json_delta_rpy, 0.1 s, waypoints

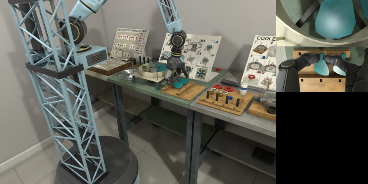R 422 -399 832, 2 15 -99, 99 -11 0, 11, tips 0 -19 158, 30 124 157, 0 16 160, -30 125 157. Camera -541 -923 1322, 68 58 -45, 61 -79 -8

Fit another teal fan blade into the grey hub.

{"arm": {"position": {"x": -0.1, "y": 0.0, "z": 0.0}, "grip": 0.02, "thumb": {"thumb_x": 0.0, "thumb_y": 4.0, "thumb_z": 0.0}, "index": {"index_x": 0.0, "index_y": -0.1, "index_z": 0.3}, "middle": {"middle_x": 0.0, "middle_y": -5.0, "middle_z": 0.0}, "ring": {"ring_x": 0.0, "ring_y": -0.2, "ring_z": 0.7}}}
